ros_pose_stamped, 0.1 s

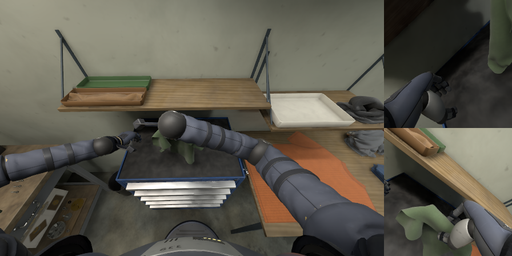R 476 62 1219, 9 0 -100, 99 -4 9, 14, tips 20 23 125, 22 54 127, 1 50 127, -12 48 122, -28 50 110. L 526 307 1052, 14 -3 -99, -97 19 -14, 38, tips 15 -21 124, 21 -73 125, 4 -73 125, -13 -73 121, -28 -75 109. Base. Head 0 49. Camera 129 1 1646, 66 0 -75, 0 -100 0
right_pose: {position: {x: 0.4758, y: 0.0617, z: 1.2190}, orientation: {x: 0.721, y: 0.691, z: 0.034, w: 0.034}}
right_gripper: {position: 0.0136}
right_thumb: {thumb_x: 0.0201, thumb_y: 0.0232, thumb_z: 0.1252}
right_index: {index_x: 0.0216, index_y: 0.0538, index_z: 0.1267}
right_middle: {middle_x: 0.0014, middle_y: 0.0498, middle_z: 0.1269}
right_ring: {ring_x: -0.0122, ring_y: 0.0479, ring_z: 0.1222}
right_little: {little_x: -0.0279, little_y: 0.0498, little_z: 0.1098}
left_pose: {position: {x: 0.5260, y: 0.3073, z: 1.0517}, orientation: {x: -0.635, y: 0.769, z: -0.057, w: 0.046}}
left_gripper: {position: 0.0375}
left_thumb: {thumb_x: 0.0154, thumb_y: -0.0206, thumb_z: 0.1241}
left_index: {index_x: 0.0207, index_y: -0.0729, index_z: 0.1255}
left_middle: {middle_x: 0.0038, middle_y: -0.0733, middle_z: 0.1251}
left_ring: {ring_x: -0.0127, ring_y: -0.0732, ring_z: 0.1212}
left_little: {little_x: -0.0277, little_y: -0.0754, little_z: 0.1092}
base: {forward: 0.0000, left: 0.0000, turn_left: 0.000}
head: {pan: 0.001, tilt: 0.849}

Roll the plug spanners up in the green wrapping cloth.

right_pose: {position: {x: 0.4756, y: 0.0616, z: 1.2198}, orientation: {x: 0.721, y: 0.691, z: 0.034, w: 0.033}}
right_gripper: {position: 0.0004}
right_thumb: {thumb_x: 0.0195, thumb_y: 0.0633, thumb_z: 0.1102}
right_index: {index_x: 0.0188, index_y: 0.0307, index_z: 0.1166}
right_middle: {middle_x: 0.0045, middle_y: 0.0379, middle_z: 0.1206}
right_ring: {ring_x: -0.0121, ring_y: 0.0470, ring_z: 0.1218}
right_little: {little_x: -0.0271, little_y: 0.0499, little_z: 0.1091}
left_pose: {position: {x: 0.5258, y: 0.3070, z: 1.0520}, orientation: {x: -0.635, y: 0.769, z: -0.057, w: 0.046}}
left_thumb: {thumb_x: 0.0153, thumb_y: -0.0199, thumb_z: 0.1242}
left_middle: {middle_x: 0.0039, middle_y: -0.0728, middle_z: 0.1248}
left_little: {little_x: -0.0279, little_y: -0.0755, little_z: 0.1091}
head: {pan: 0.001, tilt: 0.848}
